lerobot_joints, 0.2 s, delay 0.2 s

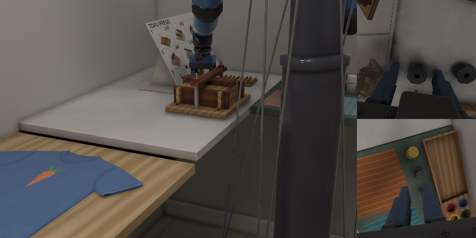R joints 16 -19 139 0 -103 126, 346 -288 239, 28 -7 -96, 60 -77 23, 22. L joints -19 22 54 0 -76 -23, 522 63 20, 0 0 -100, -67 -75 0, 58. Torso joints 845. Base. Camera -1214 757 506, 90 -31 -32, -33 -94 -1
{"right_j1.pos": 15.6, "right_j2.pos": -18.9, "right_j3.pos": 139.3, "right_j4.pos": 0.4, "right_j5.pos": -103.4, "right_j6.pos": 125.5, "right_grip.pos": 24, "left_j1.pos": -18.9, "left_j2.pos": 21.7, "left_j3.pos": 54.4, "left_j4.pos": 0.2, "left_j5.pos": -76.2, "left_j6.pos": -22.9, "left_grip.pos": 61, "t1.pos": 844.8, "forward.pos": 0.0, "left.pos": 0.0, "turn_left.pos": 0.0}

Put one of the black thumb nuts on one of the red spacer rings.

{"right_j1.pos": 15.6, "right_j2.pos": -18.9, "right_j3.pos": 139.3, "right_j4.pos": 0.4, "right_j5.pos": -103.4, "right_j6.pos": 125.5, "right_grip.pos": 24, "left_j1.pos": -18.9, "left_j2.pos": 22.3, "left_j3.pos": 52.2, "left_j4.pos": 0.2, "left_j5.pos": -74.7, "left_j6.pos": -22.8, "left_grip.pos": 19, "t1.pos": 844.8, "forward.pos": 0.1, "left.pos": 0.0, "turn_left.pos": 0.0}
